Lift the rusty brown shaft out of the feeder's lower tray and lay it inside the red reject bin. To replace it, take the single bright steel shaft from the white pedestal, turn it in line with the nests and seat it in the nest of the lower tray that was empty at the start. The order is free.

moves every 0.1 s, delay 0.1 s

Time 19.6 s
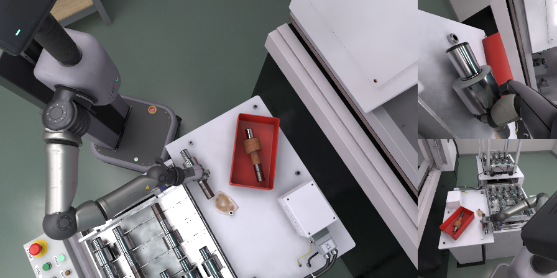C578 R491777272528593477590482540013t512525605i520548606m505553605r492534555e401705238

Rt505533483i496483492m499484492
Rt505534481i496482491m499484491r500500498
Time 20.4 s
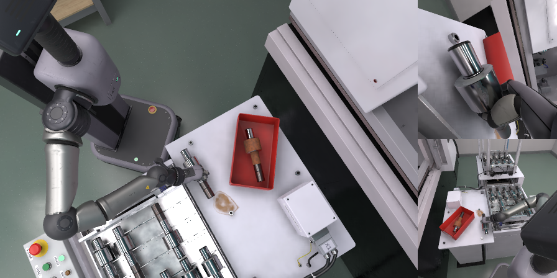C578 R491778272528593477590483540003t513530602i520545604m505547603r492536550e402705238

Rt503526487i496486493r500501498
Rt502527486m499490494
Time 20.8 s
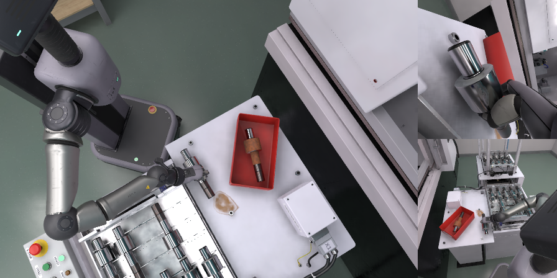C578 R491778272528593477590483540002t513531602i515545603m506546603r492538548e402705238

hold
R499491502t503529485i497484493
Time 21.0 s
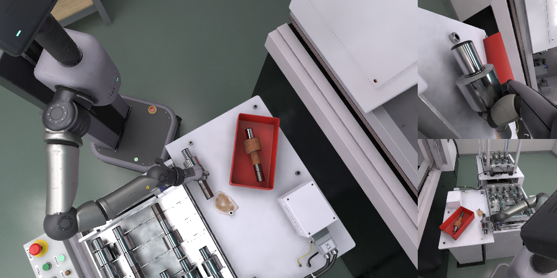C578 R491778272528593477590483540001t514531602i519544603m504546603r492537547e402705238

R498482502
R498468502
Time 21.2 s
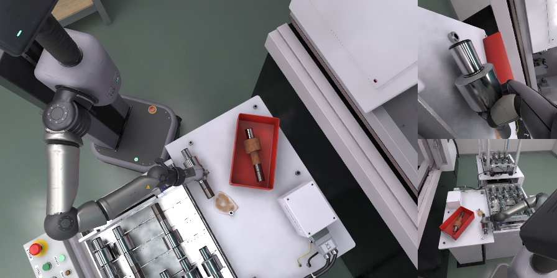C578 R491778272528593477590483540001t514531602i520544603m507545603r492537547e402705238

R499454502t503530483i495484492
R499442503
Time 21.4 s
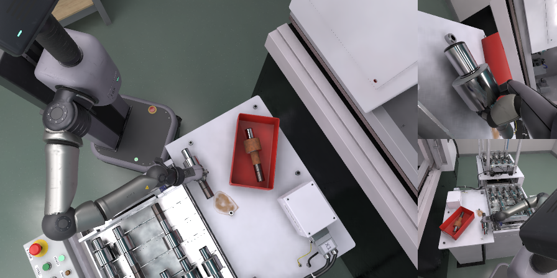C578 R491775272528593476590483540002t515530602i521545604m508545603r492537547e400704238

R497431504
R493432497
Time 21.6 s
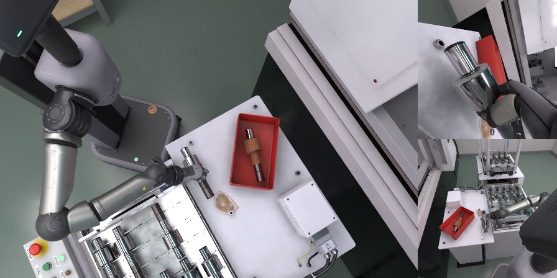C578 R491766272529593475590483540002t515530602i521545604m508545603r492537547e396703238

R486438486
R476455472503499500500
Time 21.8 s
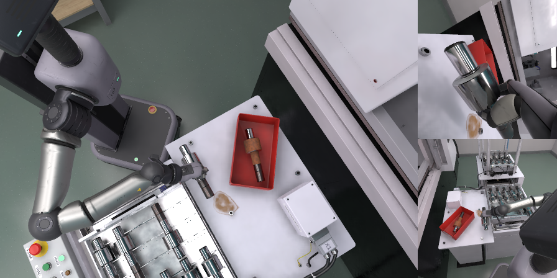C578 R490755271529592475590482540002t515531602i521545604m508545603r492537547e392702239

R468471459
R463485451504499499500e445529520
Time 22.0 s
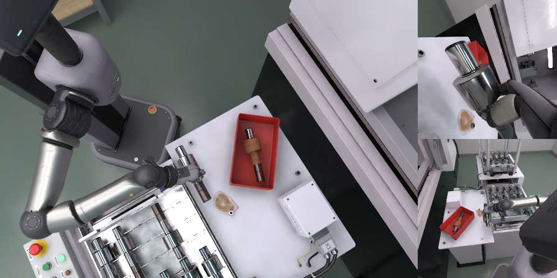C578 R487747267529592475590482540002t515531602i521545604m508545603r492537547e385705240

R461492447503499499500e450526523
R461496447503499499500e457521523
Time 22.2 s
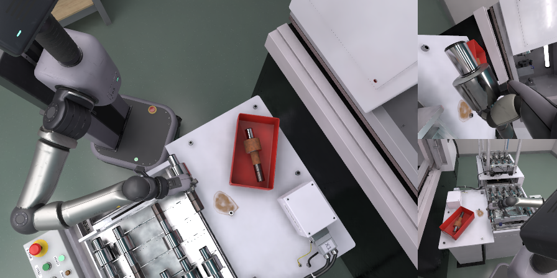C578 R481744259530592477589481541002t515531602i521545604m508545603r492537547e375710243

R460496446503499499500
R460496446504499499500
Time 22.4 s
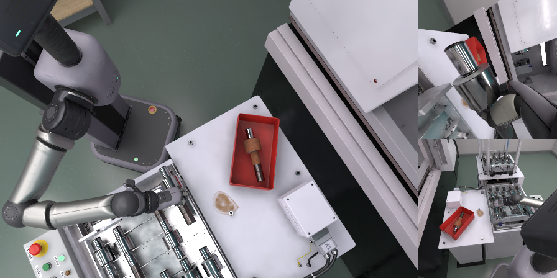C578 R474745249532592478589480541002t515530602i521545604m508545603r492537547e366714248

R460495446
R461496447504499499500
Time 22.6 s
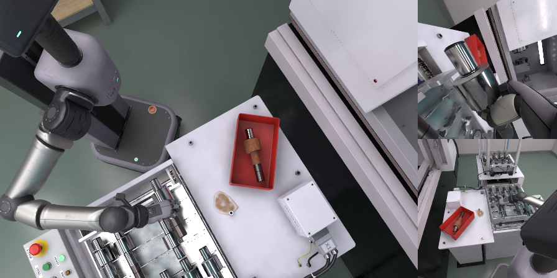C578 R467745240533592479588478542002t515530602i521545604m508545603r492537547e361718252

R461498447504499499500
R465505452
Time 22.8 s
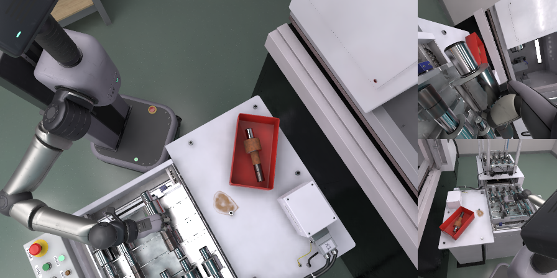C578 R460746230534592481588477542002t515530602i521545604m508545603r492537547e358720255

R471515461
R480523475502500501500
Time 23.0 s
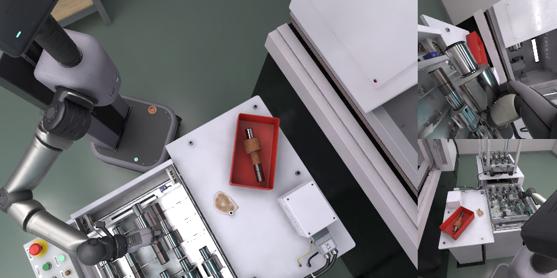C578 R454747221535592482587475542002t515530602i521545604m508545603r492537547e357722256

R489523488e503508501
R495516496e503507501
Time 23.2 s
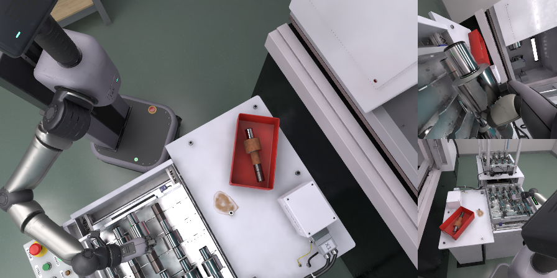C578 R450752216536592483587474542002t515530602i521545604m508545603r492537547e357723257

R498507501e502503500
Re501499499
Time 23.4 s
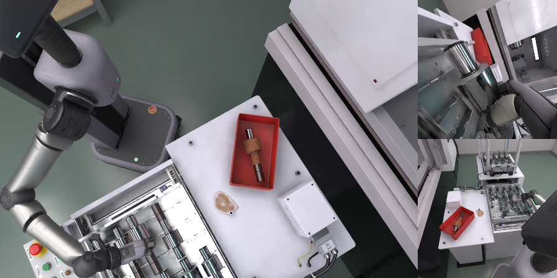C578 R449757214536592483587474543002t515530602i521545604m508545603r492537547e357725257

hold
hold
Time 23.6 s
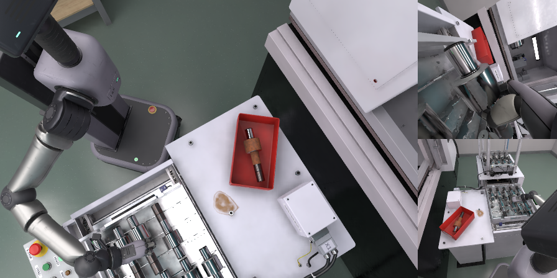C578 R449758214536592483587474542002t515530602i521545604m508545603r492537547e357726257

hold
R500501502501501501500
R501508501
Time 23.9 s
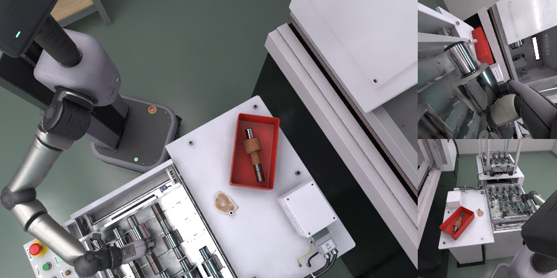C578 R449758214536592483587474542002t515530602i521545604m508545603r492537547e357726257

R501514500502502501500
R501514500502502501500
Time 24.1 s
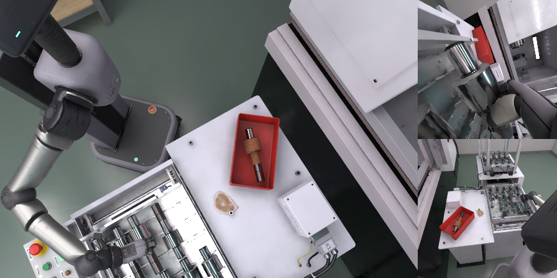C578 R449761214535592482587474542002t515530602i521545604m508545603r492537547e357726257

R500512501
R499509503
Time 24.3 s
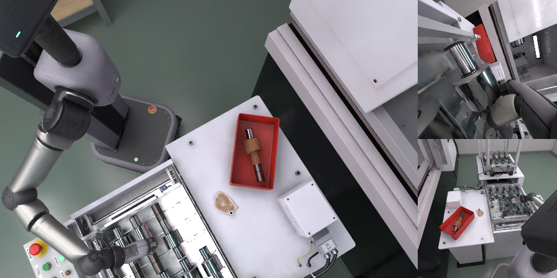C578 R449764213535592483588474540002t515530602i521545604m508545603r492537547e358727257

R499507503
R499506503
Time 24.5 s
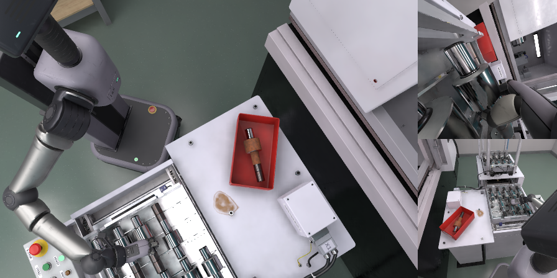C578 R449767213535592482588474540002t515530602i521545604m508545603r492537547e358727257

R499506502
R499505502
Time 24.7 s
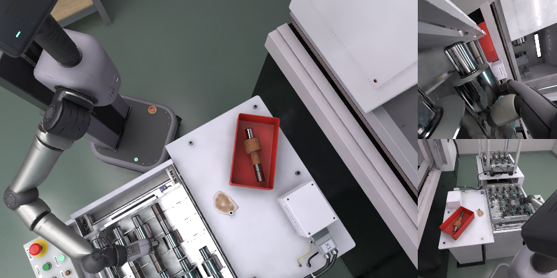C578 R449770214535592482588474540002t515530602i521545604m508545603r492537547e358728258

R499501502
hold
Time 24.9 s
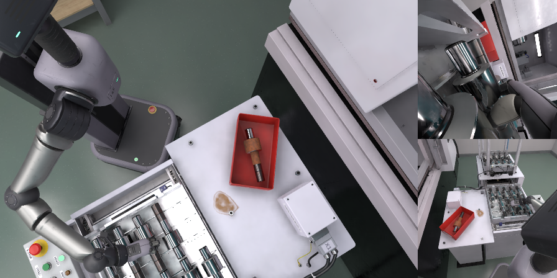C578 R450772213535592482588474540001t515531602i521545604m508545603r492537547e359728258

hold
hold
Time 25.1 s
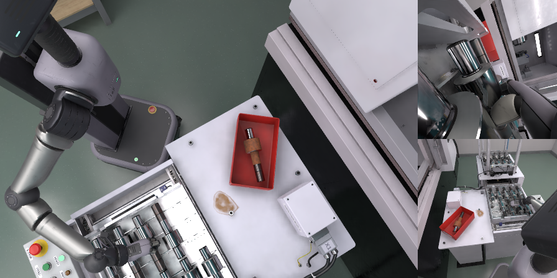C578 R450772214535592483588474540001t515531602i521545604m508545603r492537547e359728257

R499502502500500501500t501516494i497492497m498495497
Rt500501500i500499500m500499500
Rt500499500i500501500m500501500
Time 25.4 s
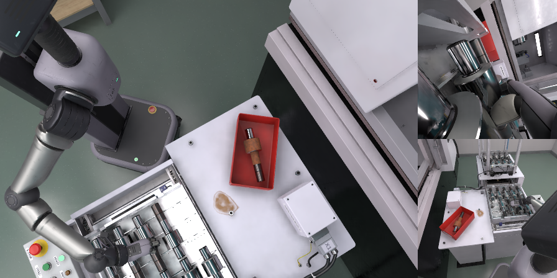C578 R450772214535592483588474540002t515531602i521545604m507545603r492537547e359728257

Rt500498500i500502500m501503500
Rt500498499i500503499m501504499
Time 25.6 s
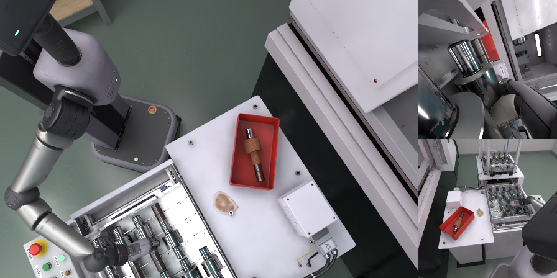C578 R449772214535592483588474540005t515528603i522546605m508546603r492537547e359728257

R500500501t499492500i502512500m501511500r500500502
R499498500t498480501i501522500m500521501r500500504
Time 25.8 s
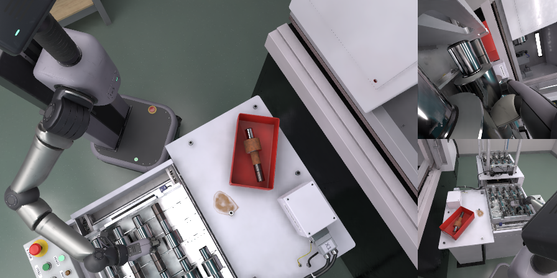C578 R449772214535592483588474540008t515527602i521547604m508548603r492537547e359728257

R499495499t498482502i499519501m499518502r500498505
R499492499t498490502i498511501m498511502r500497508
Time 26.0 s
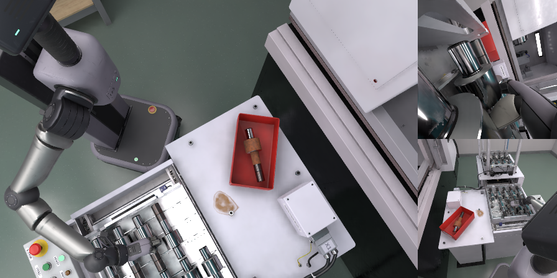C578 R449772214535592483588474540024t514520603i523557604m509557603r492537548e359728257

R499490499t499498501i498503501m497504501r500498505
R499490499r500499503
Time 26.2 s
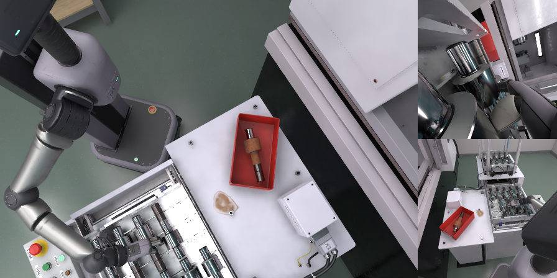C578 R449771213534592483588474540046t513509604i521568605m508568605r492535552e359728257

R498488499i499500500
R497481499
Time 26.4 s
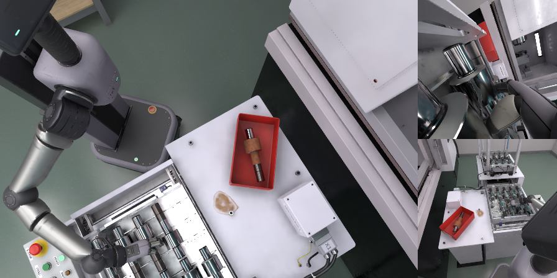C578 R449769213534592483588475540046t513510605i521568605m506569605r492534555e359727257

R494471498
R492459501e494496503
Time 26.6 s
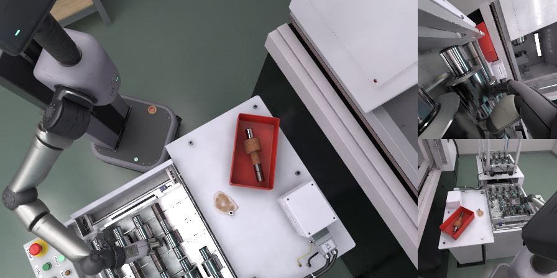C578 R448767213534592483588475540046t513510605i520568605m506569605r492534555e358726257

R490449505
R490444516
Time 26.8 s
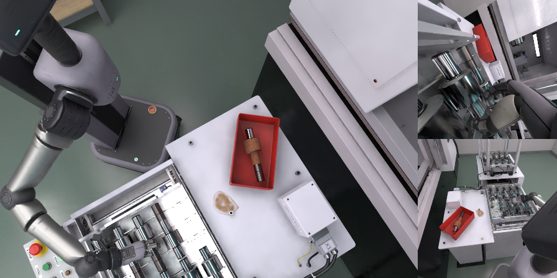C578 R447761213534592483588474540046t513510605i520568605m505569605r492534555e357725257

R491444525
R493449531
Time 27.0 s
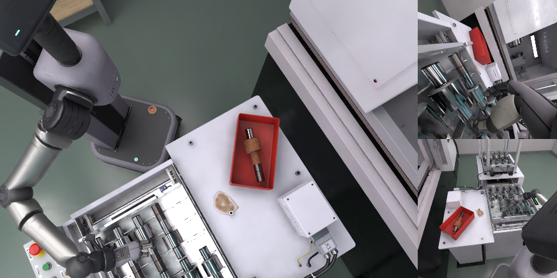C578 R445751214534592483588474540046t513510605i520568605m505569605r492534555e355724258

R494456531
R496466525
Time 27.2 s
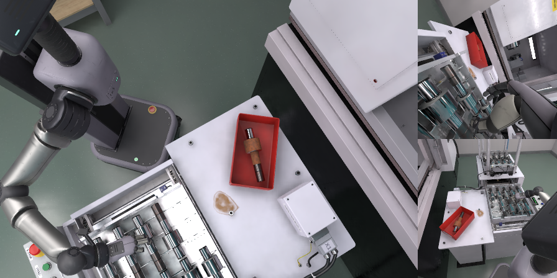C578 R443741220534592483588475540046t513510605i520568605m505569605r492534555e353723260

R497476519
R499486511
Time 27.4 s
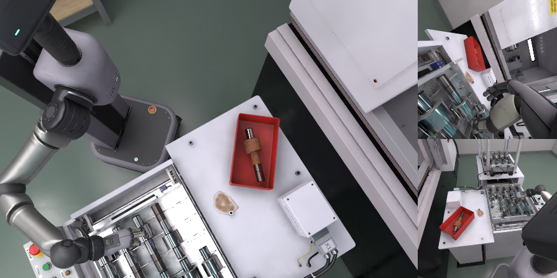C578 R443735224534592483588475540046t513510605i520568605m505569605r492534555e351722261

hold
hold
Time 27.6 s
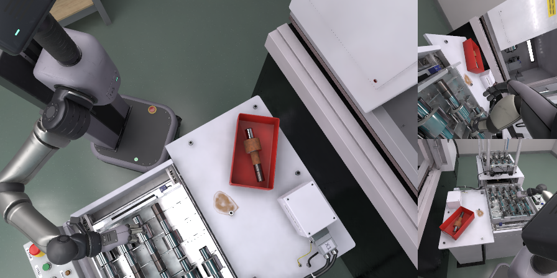C578 R442732227534592483588475540046t513510605i520568605m505569605r492534555e351722262

hold
hold
hold
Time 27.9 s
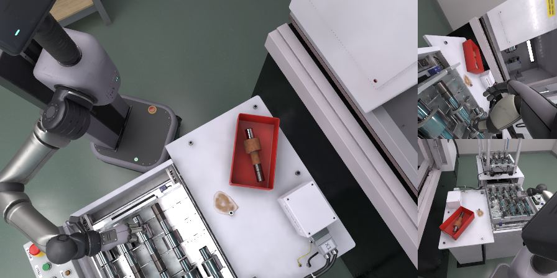C578 R442731227534592483588475540046t513510605i520568605m505569605r492534555e351722262

R501500500
R502501500
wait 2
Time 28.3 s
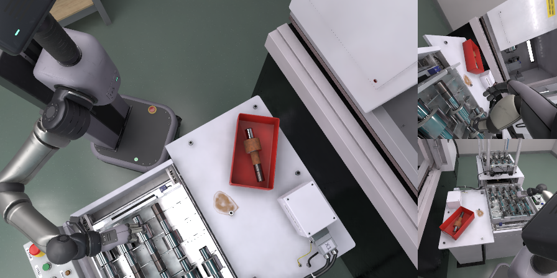C578 R442732227534592483588475540046t513510605i520568605m505569605r492534555e351722262

hold
hold
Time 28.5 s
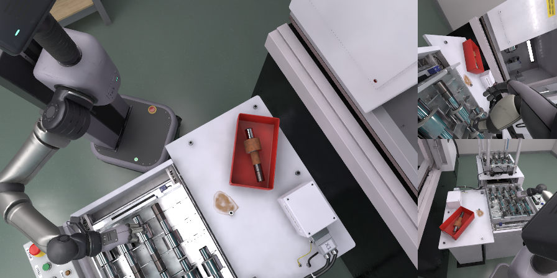C578 R442732227534592483588475540046t513510605i520568605m505569605r492534555e351722262

hold
hold
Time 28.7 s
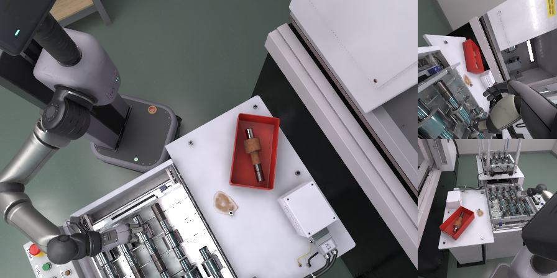C578 R442732227534592483588475540046t513510605i520568605m505569605r492534555e351722262

hold
hold
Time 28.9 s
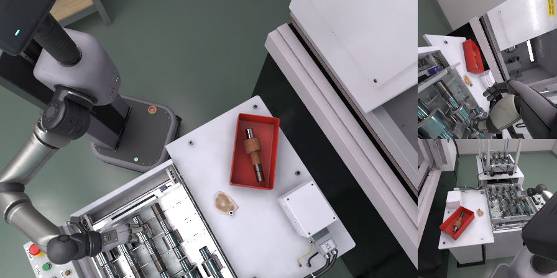C578 R442732227534592483588475540046t513510605i520568605m505569605r492534555e351722262

hold
hold
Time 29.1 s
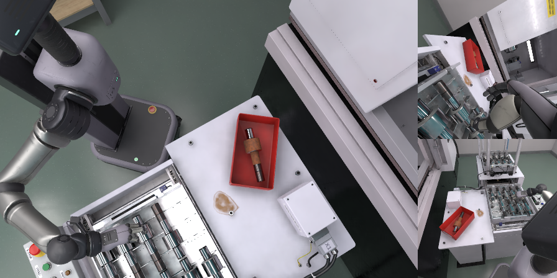C578 R442732227534592483588475540046t513510605i520568605m505569605r492534555e351722262

done
